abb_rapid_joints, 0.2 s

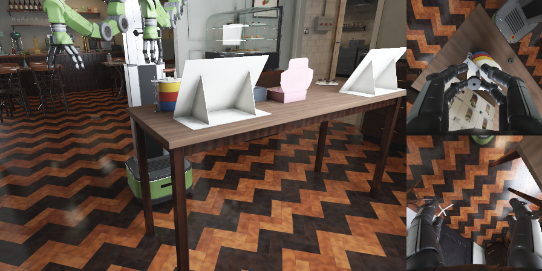R joints 46 3 58 54 115 154 21, 409 -536 1052, 0 0 -100, 67 74 0, 126, tips 18 -74 147, 18 74 147, -18 74 147, -18 -74 147. L joints -37 54 4 50 126 139 119, 560 -160 1069, -1 1 -100, -71 70 2, 22, tips 18 19 146, 18 -19 147, -18 -19 147, -18 20 147. Torso joints 836. Base. Camera 1823 -589 1160, -82 45 -34, 49 87 -2
T_ROB_R: MoveAbsJ [45.8,3.4,58.5,53.6,114.9,154.0,21.4], vmax, fine, tool0;
T_ROB_R: g_MoveTo 126.1;
T_ROB_R: Set_thumb [18.4,-73.9,146.7];
T_ROB_R: Set_index [18.4,73.7,146.7];
T_ROB_R: Set_middle [-18.4,73.7,146.7];
T_ROB_R: Set_ring [-18.4,-73.7,146.7];
T_ROB_L: MoveAbsJ [-36.7,54.1,3.6,49.9,126.5,139.2,118.7], vmax, fine, tool0;
T_ROB_L: g_MoveTo 22.3;
T_ROB_L: Set_thumb [18.3,19.3,146.2];
T_ROB_L: Set_index [18.4,-19.0,146.7];
T_ROB_L: Set_middle [-18.4,-18.9,146.6];
T_ROB_L: Set_ring [-18.4,19.6,146.8];
Set_torso [836.0];
Set_base [0.0,0.0,0.0];

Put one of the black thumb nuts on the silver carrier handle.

T_ROB_R: MoveAbsJ [45.8,3.2,58.9,53.6,114.7,154.2,21.2], vmax, fine, tool0;
T_ROB_R: Set_thumb [18.4,-73.8,146.7];
T_ROB_R: Set_index [18.4,73.6,146.7];
T_ROB_R: Set_middle [-18.4,73.6,146.7];
T_ROB_R: Set_ring [-18.4,-73.6,146.7];
T_ROB_L: MoveAbsJ [-37.8,57.2,-1.7,47.4,134.1,128.7,127.2], vmax, fine, tool0;
T_ROB_L: g_MoveTo 22.5;
T_ROB_L: Set_index [18.4,-18.9,146.1];
T_ROB_L: Set_middle [-18.4,0.7,139.6];
T_ROB_L: Set_ring [-18.4,1.5,140.3];
Set_base [0.1,0.1,0.0];
